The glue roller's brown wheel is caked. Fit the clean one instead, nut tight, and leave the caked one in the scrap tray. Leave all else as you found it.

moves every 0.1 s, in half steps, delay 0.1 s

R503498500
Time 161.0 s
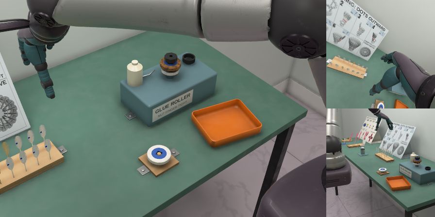C542 R445630413500600500450500586096t515488623i521606624m504606625r487607622l472604602e541561355

R510500504501500501500
R523506510
R536510516503500503500
R547512523504500504500
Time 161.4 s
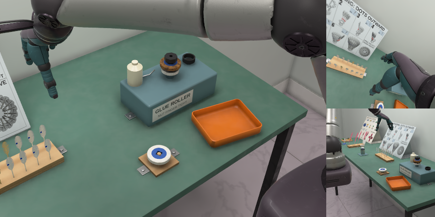C542 R448631415499600501450499586096t515488623i521606624m504606625r487607622l472604602e543559355

R553512525507500504500
R559516530507500504500
R561518530507500504500
R567520533509500505500
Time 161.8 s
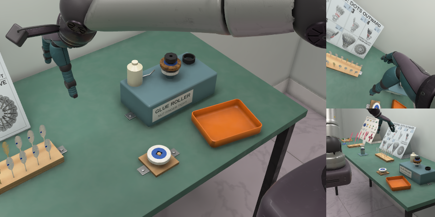C542 R457634420497600505450494586096t515488623i521606624m504606625r487607622l472604602e548556354

R571522531509500505500
R576522535509500505500
R577524536509500505500
R577524539509500505500
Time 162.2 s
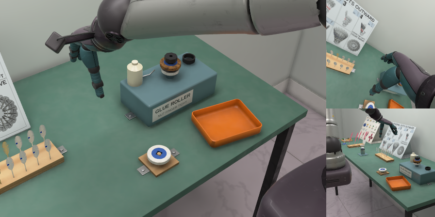C542 R469638426494599510450488586096t515488623i521606624m504606625r487607622l472604602e555553353

R579524541509500505500
R579522541509500505500
R582522540509500505500
R583524539510500506500
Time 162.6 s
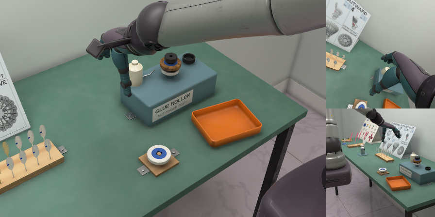C542 R483642434491598515450482585096t515488623i521606624m504606625r487607622l472604602e559551352

R585524540510500506500
R583524539510502506500
R582524540509502505500
R577526539509500505500
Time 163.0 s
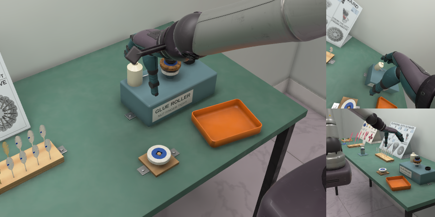C542 R497647441487597521451475584096t515488623i521606624m504606625r487607622l472604602e559551350

R576526538510500504500
R572526537510500504500
R569522534509500505500
R566522531507500504500
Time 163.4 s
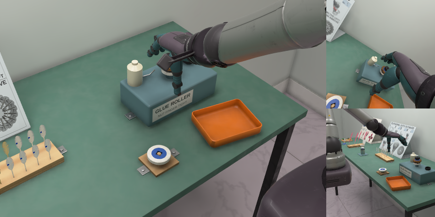C542 R509651447484595527452469582096t515488623i521606624m504606625r487607622l472604602e555553351

R563520529507500504500
R557520526507500504500
R551516524
R547514523504502504500
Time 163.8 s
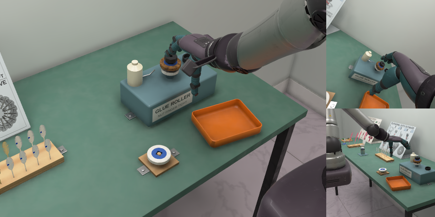C542 R519655452482594531452465580096t515488623i521606624m504606625r487607622l472604602e551554355

R535510518
R520506510
hold
hold
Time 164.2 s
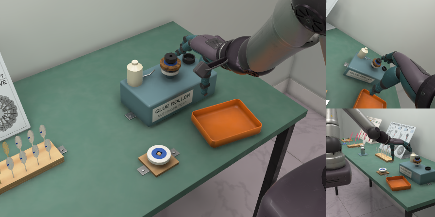C542 R523656455481593532453463581096t515488623i521606624m504606625r487607622l472604602e549555358

R503498500
hold
hold
R503498500
R503496500
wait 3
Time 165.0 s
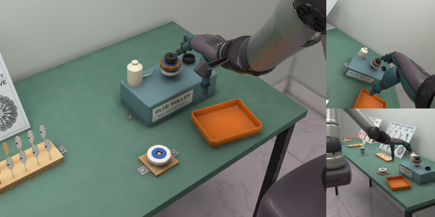C542 R523656455481593532454463580096t515488623i521606624m504606625r487607622l472604602e549555357

R503500500
Ri499500500m500492500r500498500
Ri497500500m500470494r500475500l501490505
Ri495500500m501447474r501445484l504460505
Ri495500500m502449453r502441459l507438483
R503498500m502470457r502462446l506448457
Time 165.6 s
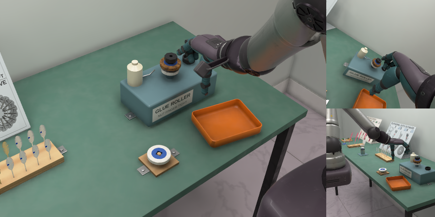C542 R523656455481593532454463581076t515488623i516605624m505553600r488553605l476563606e549555358

Rr502487462l503476456
Rl500498473
Rr500500496l500500493
Rm500500499l501500498
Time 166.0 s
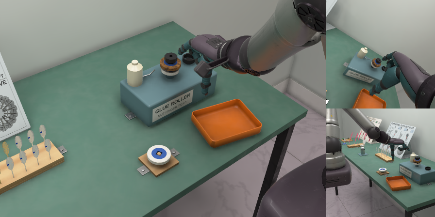C542 R523656455481593532454463581072t515488623i515605624m506544575r490540567l478539562e549555358

R502498504499500499500t500509502i500485502l501500498
R494494516494502498500t500512502i500483502
R486488531490506494500t500512501i500485501
R479486545485510492500t500511500i500489500
R476486554482512490500t500509500i500491500
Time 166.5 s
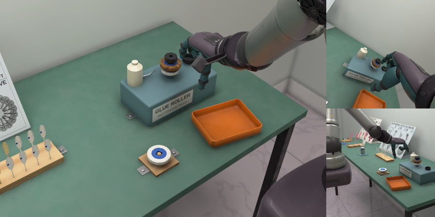C542 R521655458484595528454468583051t515500625i515588626m506544574r490540566l479539560e552552362

R475488558480514490500t500510500i500496500
R472490561480516490500t500501500i500499500
R472492561480518490500t500512499i501486498m500500498r500500498l500500498
R474496560481518491500t500502500i500498500m500499500r501500500l500500499
